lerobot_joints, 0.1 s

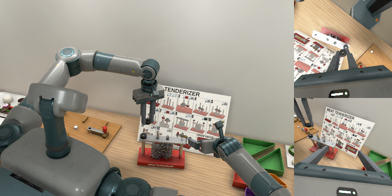R joints 94 77 -97 128 -111 32 -156, 608 -274 228, 65 53 -55, 63 -78 0, 128. L joints 104 15 -94 92 -77 90 131, 595 0 227, -1 1 -100, -82 57 1, 28. Torso joints 731. Base. Camera -460 -565 1169, 73 39 -57, 49 -87 2
{"right_j1.pos": 93.5, "right_j2.pos": 76.8, "right_j3.pos": -96.8, "right_j4.pos": 128.1, "right_j5.pos": -111.5, "right_j6.pos": 32.0, "right_j7.pos": -156.3, "right_grip.pos": 100, "left_j1.pos": 103.5, "left_j2.pos": 15.1, "left_j3.pos": -93.6, "left_j4.pos": 91.6, "left_j5.pos": -76.7, "left_j6.pos": 90.0, "left_j7.pos": 131.3, "left_grip.pos": 22, "t1.pos": 731.3, "forward.pos": 0.0, "left.pos": 0.0, "turn_left.pos": 0.0}

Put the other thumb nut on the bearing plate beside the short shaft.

{"right_j1.pos": 93.5, "right_j2.pos": 76.8, "right_j3.pos": -96.8, "right_j4.pos": 128.1, "right_j5.pos": -111.4, "right_j6.pos": 32.0, "right_j7.pos": -156.4, "right_grip.pos": 100, "left_j1.pos": 103.4, "left_j2.pos": 8.3, "left_j3.pos": -94.0, "left_j4.pos": 83.5, "left_j5.pos": -76.8, "left_j6.pos": 89.4, "left_j7.pos": 137.4, "left_grip.pos": 0, "t1.pos": 731.3, "forward.pos": -0.1, "left.pos": 0.0, "turn_left.pos": 0.0}
